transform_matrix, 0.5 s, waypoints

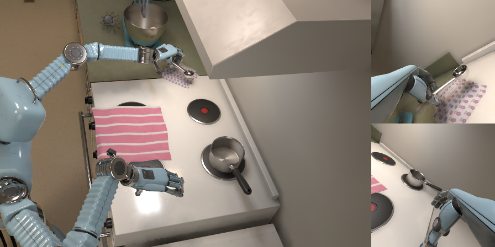R 550 -201 1062, 0 0 -100, 100 0 0, 108, tips 16 23 126, 25 155 127, 7 155 127, -11 156 122, -28 156 103. L 798 515 981, 22 13 -97, -83 -49 -26, 20, tips 16 -71 128, 25 -108 127, 6 -109 127, -11 -108 123, -28 -106 106. Camera 283 -840 2183, 29 60 -74, 95 -26 16
right matrix: 0.001 1.000 0.003 0.550 1.000 -0.001 0.001 -0.201 0.001 0.003 -1.000 1.062; gripper: 0.108; thumb: 0.016 0.023 0.126; index: 0.025 0.155 0.127; middle: 0.007 0.155 0.127; ring: -0.011 0.156 0.122; little: -0.028 0.156 0.103
left matrix: 0.512 -0.830 0.219 0.798 -0.859 -0.494 0.135 0.515 -0.003 -0.257 -0.966 0.981; gripper: 0.020; thumb: 0.016 -0.071 0.128; index: 0.025 -0.108 0.127; middle: 0.006 -0.109 0.127; ring: -0.011 -0.108 0.123; little: -0.028 -0.106 0.106

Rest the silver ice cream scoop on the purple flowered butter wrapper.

right matrix: 0.001 1.000 0.001 0.550 1.000 -0.001 0.001 -0.201 0.001 0.001 -1.000 1.062
left matrix: 0.500 -0.834 0.234 0.823 -0.866 -0.481 0.137 0.529 -0.002 -0.271 -0.963 0.969; gripper: 0.006; thumb: 0.017 -0.078 0.126; index: 0.024 -0.103 0.127; middle: 0.006 -0.105 0.126; ring: -0.011 -0.106 0.122; little: -0.028 -0.107 0.106
